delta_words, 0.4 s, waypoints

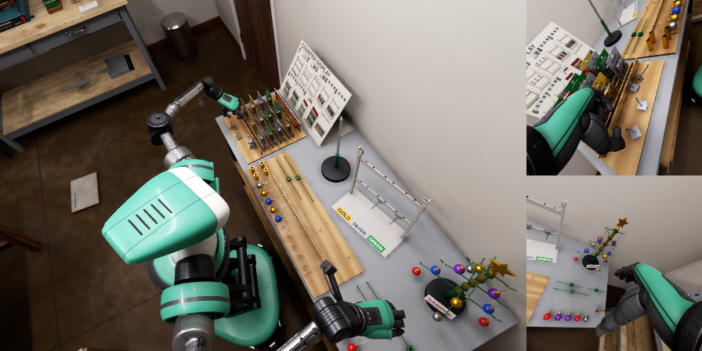R 140 868 101, 0 100 0, 99 0 12, 96, tips 15 -12 123, 21 106 124, 4 106 125, -13 107 122, -28 104 102. L -307 1218 1050, 0 100 -5, -95 1 31, 18, tips 17 -24 107, 17 -70 107, 6 -43 74, -10 -40 66, -21 -39 60. Base. Camera 1301, -11 86 50, 99 13 0

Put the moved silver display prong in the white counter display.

R right 1 L left 19 down 48 away 9 tipaway 0 open 1t500500500m500500500r500500500l500500500 B500500500
